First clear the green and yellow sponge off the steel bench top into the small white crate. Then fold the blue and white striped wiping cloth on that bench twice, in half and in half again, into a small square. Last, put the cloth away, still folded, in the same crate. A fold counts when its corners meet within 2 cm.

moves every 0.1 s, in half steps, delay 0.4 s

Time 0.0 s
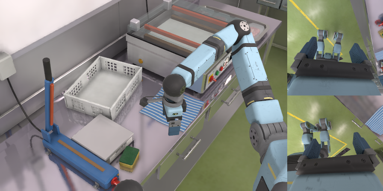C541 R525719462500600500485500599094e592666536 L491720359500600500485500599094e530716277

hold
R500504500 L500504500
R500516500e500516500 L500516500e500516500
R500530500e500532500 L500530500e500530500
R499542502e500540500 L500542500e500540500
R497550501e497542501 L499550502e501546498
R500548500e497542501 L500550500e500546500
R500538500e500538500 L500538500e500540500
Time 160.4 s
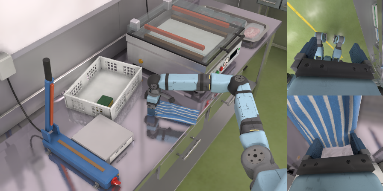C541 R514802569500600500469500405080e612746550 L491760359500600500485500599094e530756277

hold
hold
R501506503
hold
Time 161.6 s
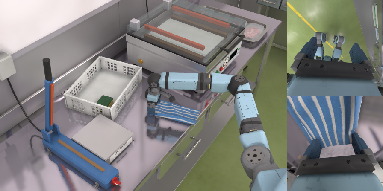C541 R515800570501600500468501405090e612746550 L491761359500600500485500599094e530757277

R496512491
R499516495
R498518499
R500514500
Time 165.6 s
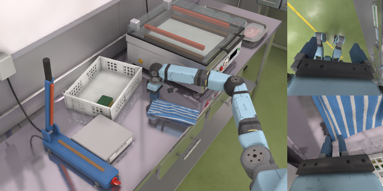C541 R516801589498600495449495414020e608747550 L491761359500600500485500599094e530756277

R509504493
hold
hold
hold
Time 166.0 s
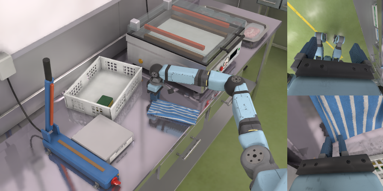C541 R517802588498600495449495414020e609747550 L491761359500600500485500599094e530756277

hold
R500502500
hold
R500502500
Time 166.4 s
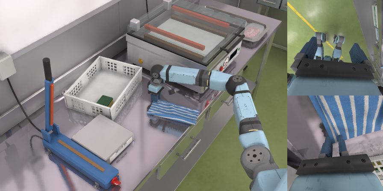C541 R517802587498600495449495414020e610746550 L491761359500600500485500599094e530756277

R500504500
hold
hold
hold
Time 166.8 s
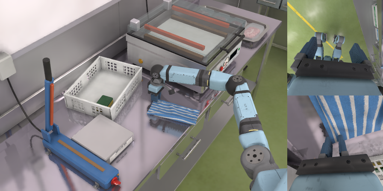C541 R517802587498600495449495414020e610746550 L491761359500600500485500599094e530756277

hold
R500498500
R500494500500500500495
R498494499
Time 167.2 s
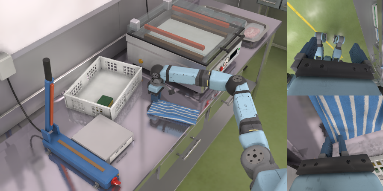C541 R517802587498600495449495414020e610746550 L491761359500600500485500599094e530756277

R498496496
hold
hold
R500504500
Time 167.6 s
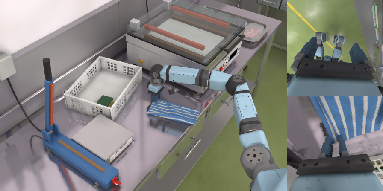C541 R517801587498600495449495414018e610746550 L491761359500600500485500599094e530757277

R500506500
hold
hold
hold
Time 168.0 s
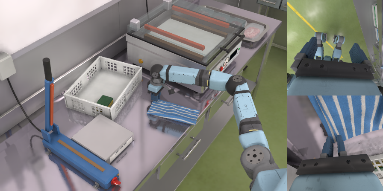C541 R517801587498600495449495414015e610746550 L491761359500600500485500599094e530756277

hold
R500502500
R500504500
hold
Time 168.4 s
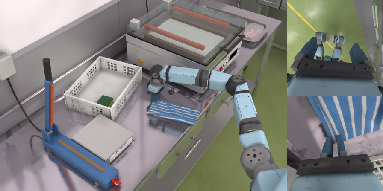C541 R517802587498600495449495414015e610746550 L491761359500600500485500599094e530756277

hold
R500504500
hold
hold
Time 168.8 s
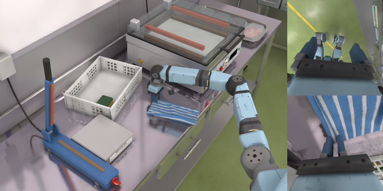C541 R517802586498600495449495414015e610746550 L491760359500600500485500599094e530756277

R501504503500500500497
hold
R502504504500500500494
R502504504
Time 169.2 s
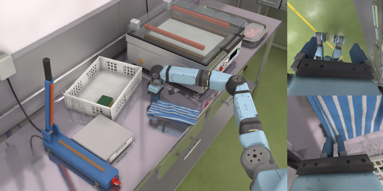C541 R517802586498600495449495414015e610746550 L491761359500600500485500599094e530756277

R502504504500500500497
R502504504
R502504504500500500506
hold
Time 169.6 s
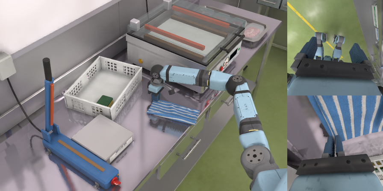C541 R517802587497600495449495414008e610746550 L491761359500600500485500599094e530757277

hold
hold
hold
hold
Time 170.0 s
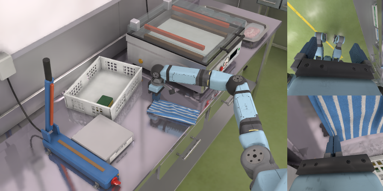C541 R518802588497600495449495414001e610746550 L491761359500600500485500599094e530756277

R499500502
R500494500501498498505
R498486499
R498480499500500500523
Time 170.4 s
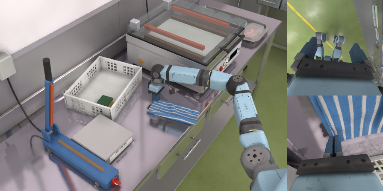C541 R518802588497600495449495414003e610746550 L491761359500600500485500599094e530756277

R498476496
R497476493500500500521
R496478491
R493480491
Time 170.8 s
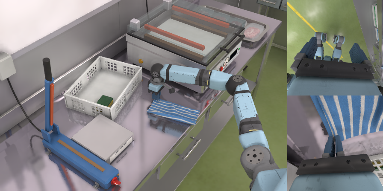C541 R518800588498600496450495414016e610746550 L491761359500600500485500599094e530757277

R496488495
hold
hold
R515500490500506500500
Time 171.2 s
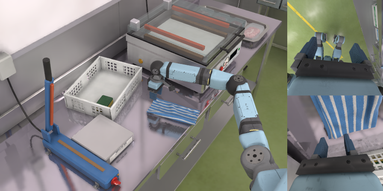C541 R517795586498600496450495414047e610746550 L491761359500600500485500599094e530756277

R531498479500512500503
R549496469501516498500
R562496462501520498505
R567496461501524498500
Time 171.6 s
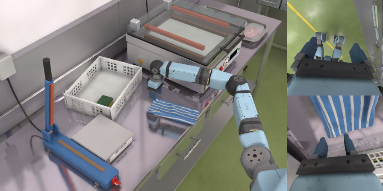C541 R517794585498600496449495414047e610746550 L491761359500600500485500599094e530756277

R570496460501524498503
R568496459501524498500e572476480
R567496458501524498500
R567496458501524498500
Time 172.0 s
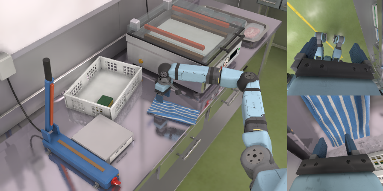C541 R529793578498600497438497422052e622740549 L491761359500600500485500599094e530756277

R568498457501524498505
R568496457501522498500
R567496461499522497500
R553498469499518497500
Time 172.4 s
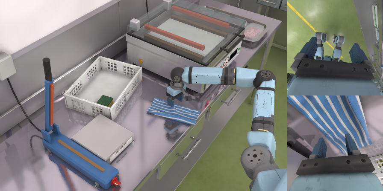C541 R544793569499600499424498435055e638734544 L491761359500600500485500599094e530757277

R537498478501514498500
R521500489
hold
hold
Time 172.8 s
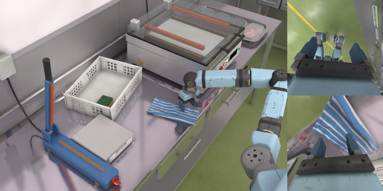C541 R559792560500600500414500449060e653728537 L491760359500600500485500599094e530757278

hold
R498506499500494500500
R499514497500486500497
R499522497501480498507
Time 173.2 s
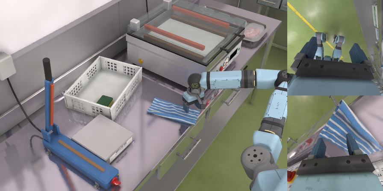C541 R562792558500600500412500453060e658726534 L491761359500600500485500599094e530757277

R499528497501476498500
R499530497500482500500
R498530499
R500524500
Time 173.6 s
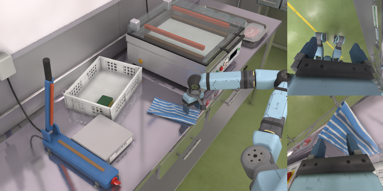C541 R562794558501600501415501447059e657726535 L491761359500600500485500599094e530757277

R500516500
R500508500
hold
hold
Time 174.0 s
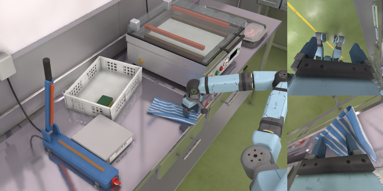C541 R562801557501600501421501438057e656728536 L491760359500600500485500599094e530757277

hold
R500502500
R500504500
R500506500
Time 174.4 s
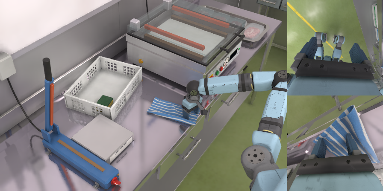C541 R562802557501600501421501438057e656728536 L491761359500600500485500599094e530757277

hold
hold
hold
hold
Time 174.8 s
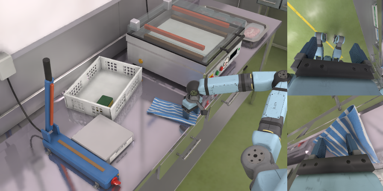C541 R562802557501600501421501438057e656728536 L491760359500600500485500599094e530757277

hold
hold
R502506501499500497505
R503506502
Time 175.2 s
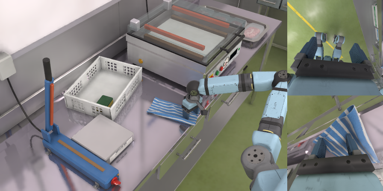C541 R562802557501600501421501438057e656728536 L491761359500600500485500599094e530757277

R504506505501500498505
R504506505
R504506505500500500504
R504506505
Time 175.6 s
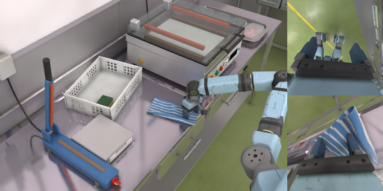C541 R562802557501600501421501438062e655728536 L491761359500600500485500599094e530757277

R503506502
hold
hold
hold
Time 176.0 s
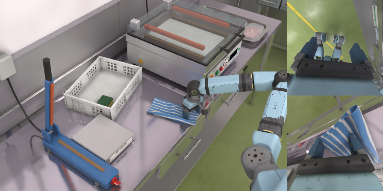C541 R563802558501600501421501439071e656728536 L491761359500600500485500599094e530757277

R502498501
R502488501
R500476500501504498500
R498468499500508500500
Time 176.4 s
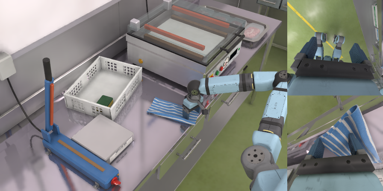C541 R563802558501600501421501439071e656728536 L491761359500600500485500599094e530757277

R496470500500516500500
R493474503500524500500
R489476503499526502500
R487480502499526502500
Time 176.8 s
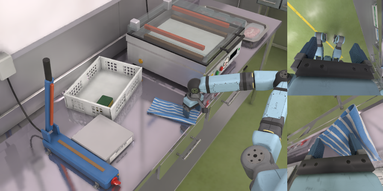C541 R563798558502600501420502440071e657727535 L491760359500600500485500599094e530757277

R487486502500522500500
R490492501500516500500
hold
hold
